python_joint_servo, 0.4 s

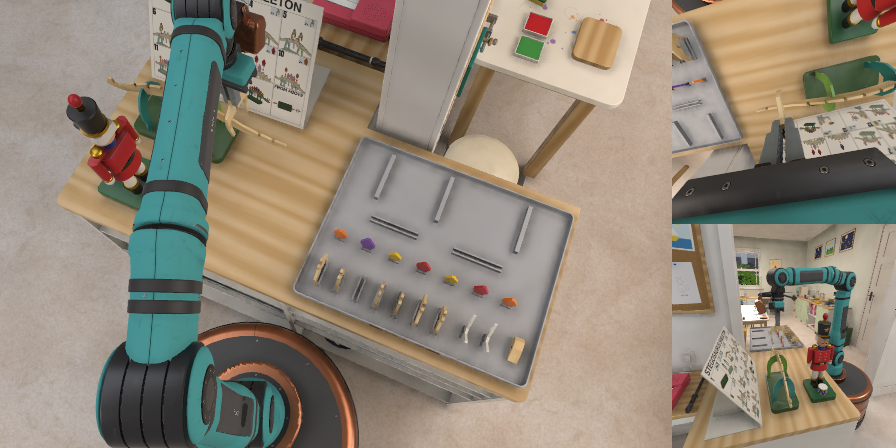R joints -22 -3 96 0 87 22, 589 213 284, 0 -1 -100, 0 100 -1, 5. Base. Camera 136 -189 1146, 32 13 -94, 39 -92 1
arm.servo_j([-0.386, -0.047, 1.675, -0.008, 1.514, 0.386])
arm.gripper.move(0.005)
base.move(0.000, 0.000, 0.000)

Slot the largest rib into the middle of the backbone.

arm.servo_j([-0.535, 0.059, 1.543, -0.003, 1.538, 0.534])
arm.gripper.move(0.000)
